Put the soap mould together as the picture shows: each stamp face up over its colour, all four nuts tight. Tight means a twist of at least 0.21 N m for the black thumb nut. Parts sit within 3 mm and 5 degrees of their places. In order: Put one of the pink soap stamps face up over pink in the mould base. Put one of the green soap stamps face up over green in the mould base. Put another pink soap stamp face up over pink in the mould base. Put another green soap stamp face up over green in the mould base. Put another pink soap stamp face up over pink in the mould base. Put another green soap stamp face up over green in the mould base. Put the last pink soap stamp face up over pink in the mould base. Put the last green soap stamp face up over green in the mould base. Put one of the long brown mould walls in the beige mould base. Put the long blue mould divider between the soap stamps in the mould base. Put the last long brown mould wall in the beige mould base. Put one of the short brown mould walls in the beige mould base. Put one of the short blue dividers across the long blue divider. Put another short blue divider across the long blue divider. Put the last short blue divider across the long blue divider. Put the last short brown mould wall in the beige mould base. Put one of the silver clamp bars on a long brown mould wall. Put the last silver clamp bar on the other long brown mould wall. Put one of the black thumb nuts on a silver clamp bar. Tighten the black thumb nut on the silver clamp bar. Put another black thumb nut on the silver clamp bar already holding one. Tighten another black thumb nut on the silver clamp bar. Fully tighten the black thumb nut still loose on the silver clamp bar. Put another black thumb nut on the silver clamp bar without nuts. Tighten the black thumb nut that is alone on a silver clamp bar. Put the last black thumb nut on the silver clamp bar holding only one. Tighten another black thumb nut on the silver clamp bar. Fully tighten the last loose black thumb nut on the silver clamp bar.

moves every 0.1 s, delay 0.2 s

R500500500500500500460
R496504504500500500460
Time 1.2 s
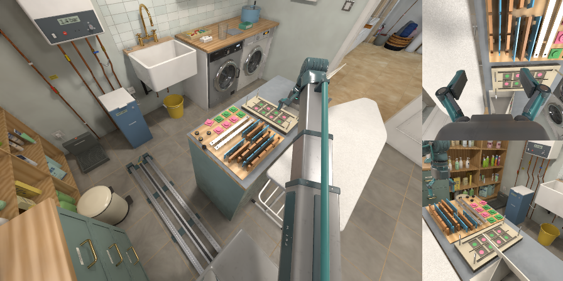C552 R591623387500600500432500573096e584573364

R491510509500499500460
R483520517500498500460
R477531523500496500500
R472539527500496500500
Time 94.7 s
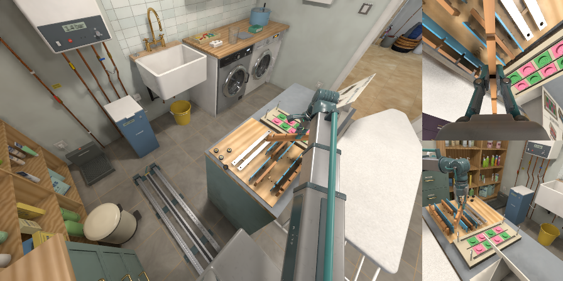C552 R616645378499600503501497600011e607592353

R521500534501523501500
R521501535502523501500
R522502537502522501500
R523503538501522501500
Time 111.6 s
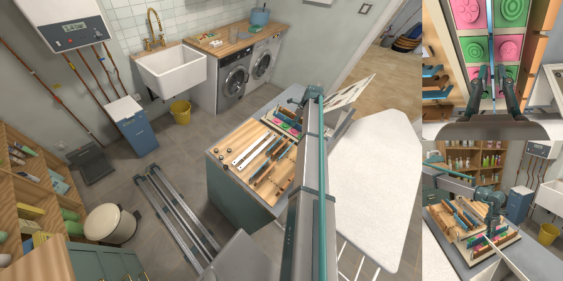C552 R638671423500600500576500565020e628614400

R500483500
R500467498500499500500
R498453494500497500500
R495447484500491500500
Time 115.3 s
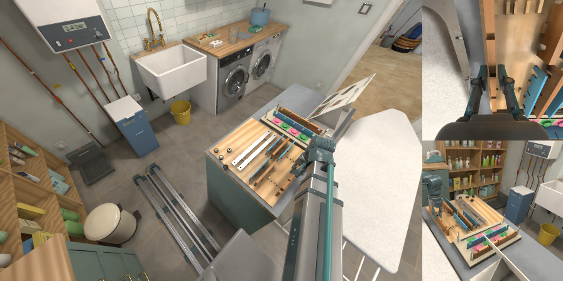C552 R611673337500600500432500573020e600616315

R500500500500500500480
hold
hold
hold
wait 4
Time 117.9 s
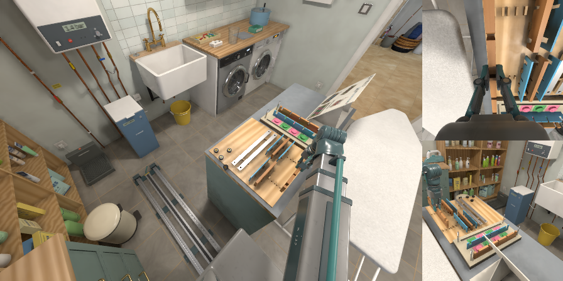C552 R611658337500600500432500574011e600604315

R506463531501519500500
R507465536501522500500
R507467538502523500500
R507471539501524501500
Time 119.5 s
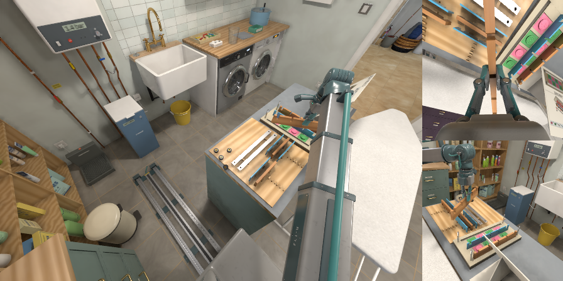C552 R620628385499600505528495596011e611577359

R507513539502523502500
R507523539501523502500
R507534538501523502500
R506548533501520501500
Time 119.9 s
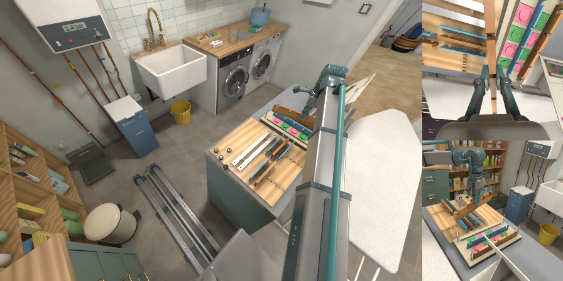C552 R623630399499600507554495584011e614578371

R505556528501517501500
R503560519501512501500
R502557512501508501500
R501548506
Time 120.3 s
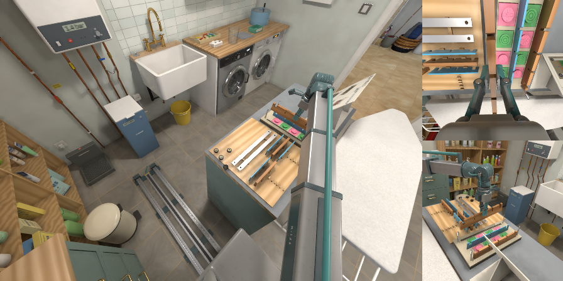C552 R625647410499600508572495569011e616591382

R500536502
R500521501
hold
R500502500
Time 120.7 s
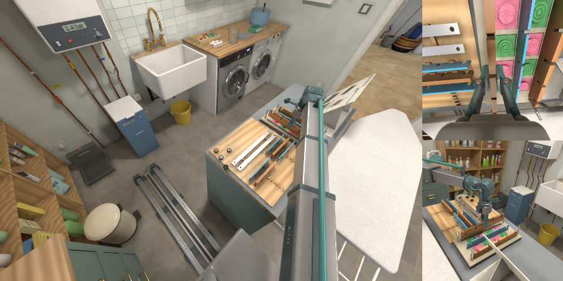C552 R625663412499600509576495565011e617607384

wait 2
R500502499
R500504499
R500505498
R500504499
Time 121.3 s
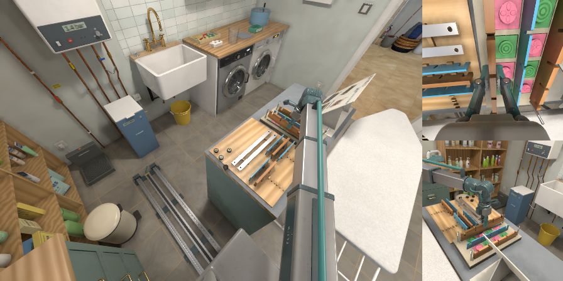C552 R625665412499600509576495565011e617609384

R499503498
R497502498
hold
R497501498
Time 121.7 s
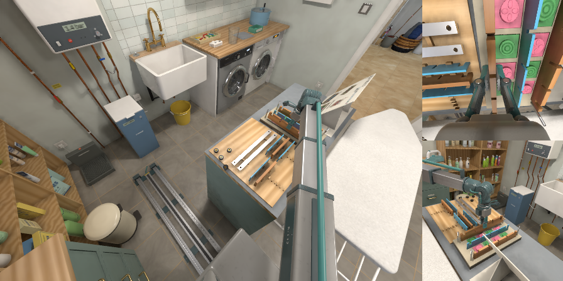C552 R625666412499600509575495565011e616610384

R497500497500501500500
R497501497
R498501498
R500502499
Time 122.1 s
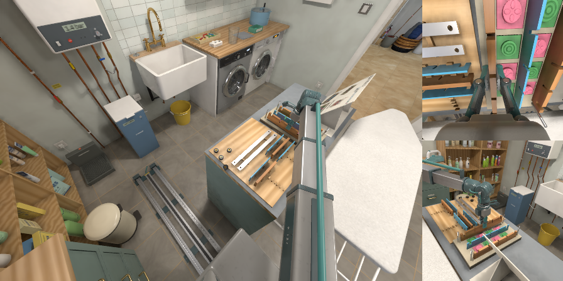C552 R624667411499600509575495566011e616611383

R502504500498501502500
R504505500497501502500
R504506500496501502500
R503506500496501501500
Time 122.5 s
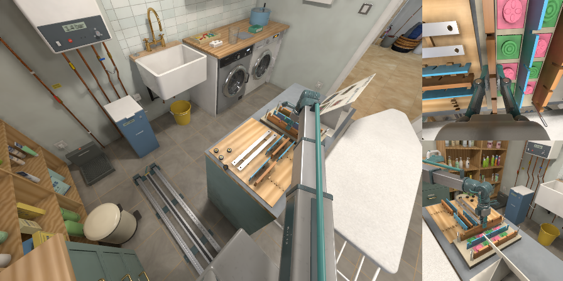C552 R624667411500600509575494566011e615611383

R502505500496500500500
R501504500496500499500
R501503500
R500503500497500499500
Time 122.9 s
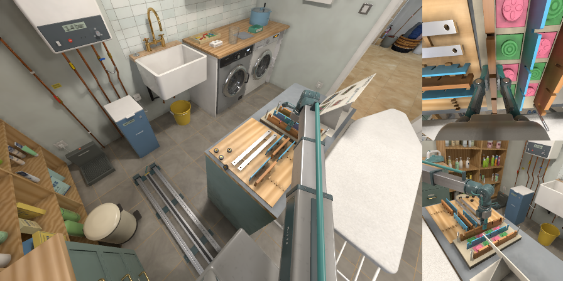C552 R625669412498600504576498565011e617613386

R500502500
R500502500
hold
hold
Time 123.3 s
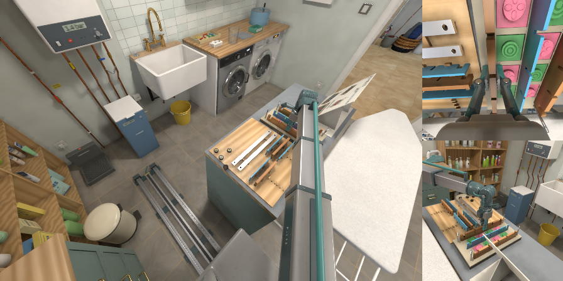C552 R625670412499600501576500565011e617614388

R500502500499500499514
R500502500499500499508
hold
hold
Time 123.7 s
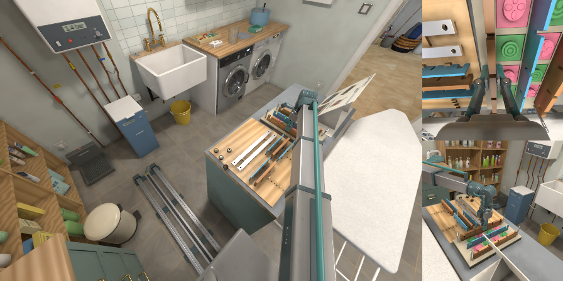C552 R625670412499600501576500565011e616614389

R500493500
R500483500
R500469499500498500500
R498456496500495500500
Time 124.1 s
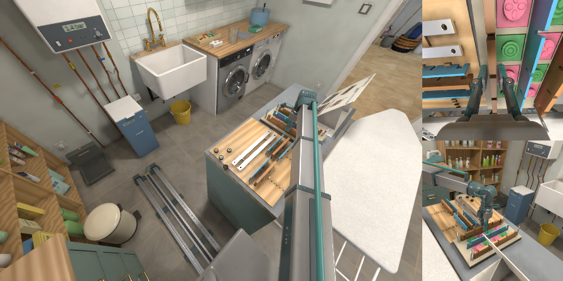C552 R625671412500600500576500565020e616614389

R493451488500485500500
R485454476500471500500
R477467466500458500500
R473483459500450500500
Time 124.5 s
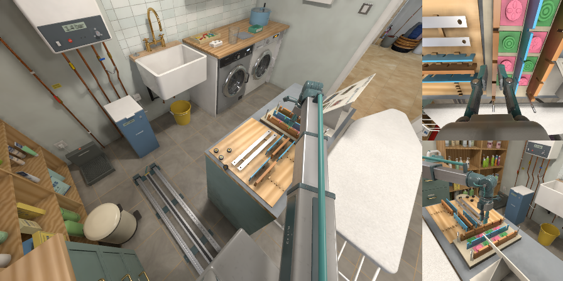C552 R624655410500600500569500572020e615603387

R472497457500447500500
R472508457500446500500
R472516457499446500500
R472523457499446500500
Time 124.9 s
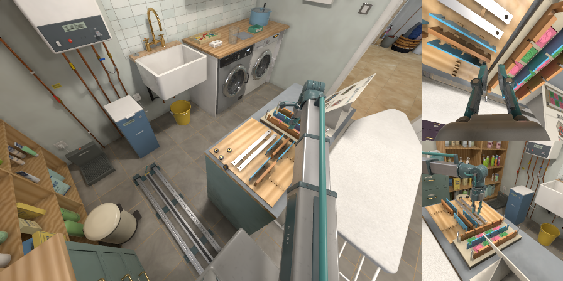C552 R615650396500600501518499598020e607595375

R473527459499449500500
R476529464500455501500
R481528473500464501500
R487526481500476501500
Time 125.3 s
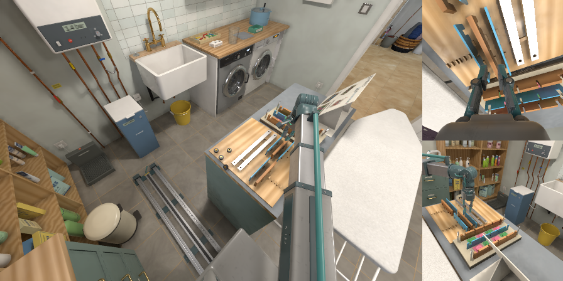C552 R605657382500600500456500590020e598602360

R493519490500486500500
R497511495
hold
hold
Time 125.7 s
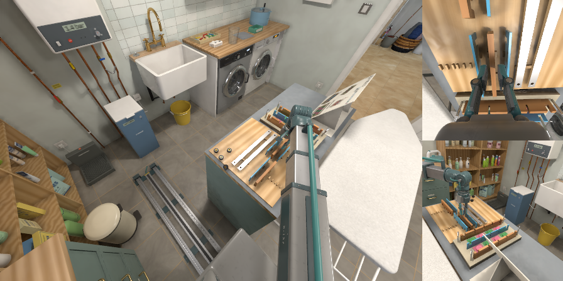C552 R601666375500600500433500574020e594609352

hold
R501506501
R501512501
R501518501
R500518501
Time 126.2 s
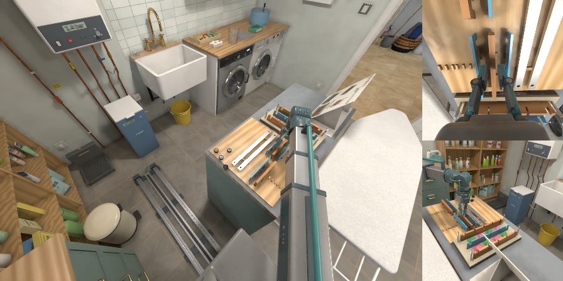C552 R601666375500600500432500574020e593611351

R500516500
R500512500
R500508500
hold
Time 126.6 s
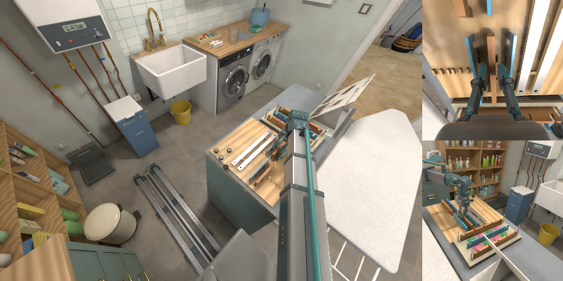C552 R601672376500600500432500574020e593616352

hold
hold
R500500500500500500480
hold
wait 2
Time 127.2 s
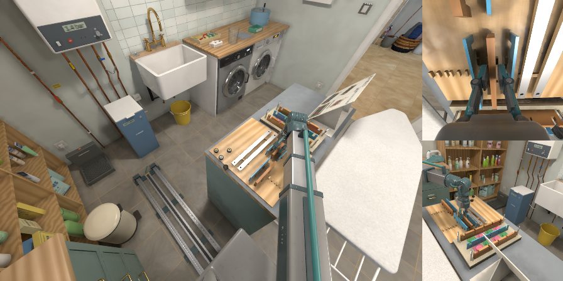C552 R601674376500600500432500574020e593617352

hold
hold
R500499500
R500498500
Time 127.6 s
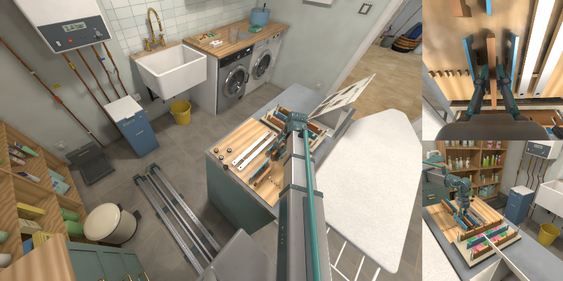C552 R601674376500600500432500574011e593617352

R500496500
R500493500
R500488500
R500481500
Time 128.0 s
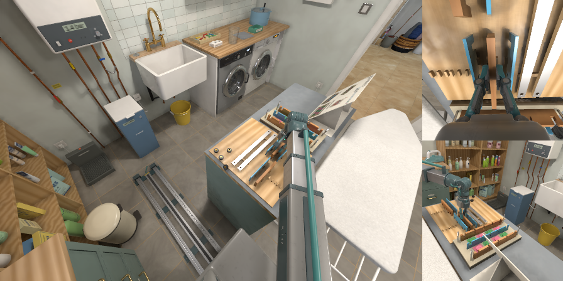C552 R601674376500600500432500574011e593617352

R500475500
R500469500
R500467500
R500475500
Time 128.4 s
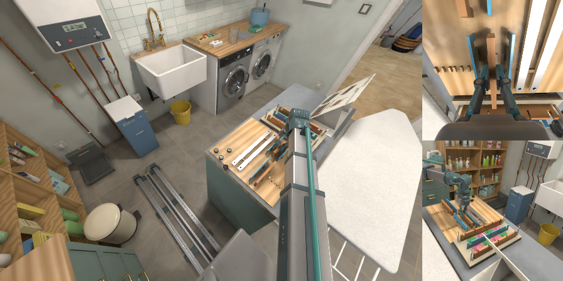C552 R601668376500600500432500574011e593612352

R500487500
hold
hold
hold
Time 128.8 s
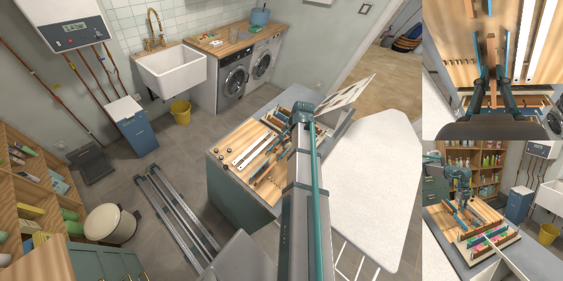C552 R601659376500600500432500574011e593605352

R506491501
R513482504
R529477510
R542478515
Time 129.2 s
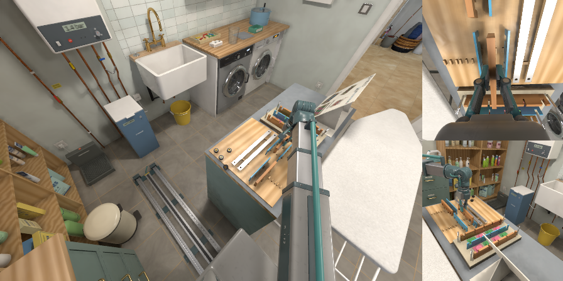C552 R602658376500600500432500574011e594604352

R553483520500501500500
R558487521
R560493522
R561497522500501499500
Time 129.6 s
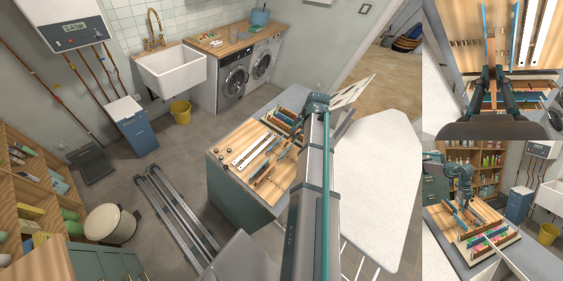C552 R616651381499600500433499574011e605598357

R561501522
R560504521500501500500
R555508520500501500500
R548512517
